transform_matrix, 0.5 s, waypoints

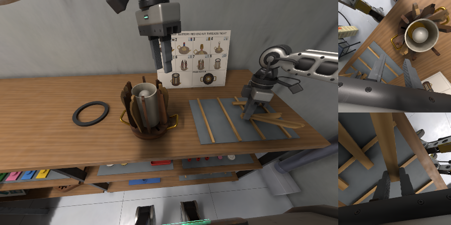R 389 -339 86, -20 2 -98, -89 42 19, 20. L 426 -17 280, -16 -10 -98, 83 52 -19, 36. Base. Head -5 48. Camera 119 -7 428, 67 -6 -74, -9 -100 0
right matrix: -0.419 -0.885 -0.201 0.389 -0.905 0.425 0.017 -0.339 0.071 0.189 -0.979 0.086; gripper: 0.020
left matrix: -0.527 0.835 -0.159 0.426 0.850 0.518 -0.097 -0.017 0.001 -0.186 -0.982 0.280; gripper: 0.036
base: 0.000 0.000 0.000
head: -0.088 0.836

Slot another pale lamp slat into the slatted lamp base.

right matrix: -0.780 -0.475 -0.408 0.400 -0.572 0.805 0.157 -0.280 0.254 0.356 -0.899 0.116; gripper: 0.000
left matrix: -0.881 0.438 -0.178 0.397 0.473 0.816 -0.333 -0.029 -0.001 -0.378 -0.926 0.295
